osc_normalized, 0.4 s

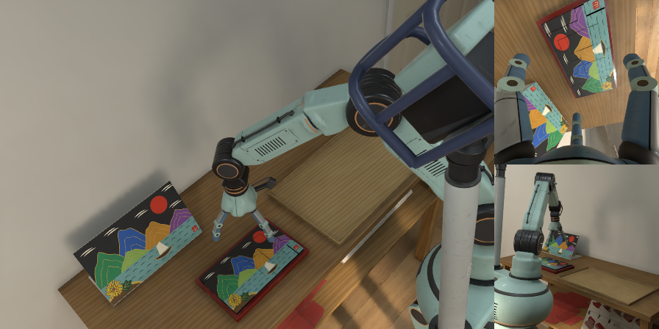R 433 318 170, 0 0 -100, -64 77 0, 142, tips 0 -83 147, 71 41 147, -71 41 146. Base. Camera -226 748 1221, 56 -40 -73, -69 -71 -13

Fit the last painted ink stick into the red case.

done
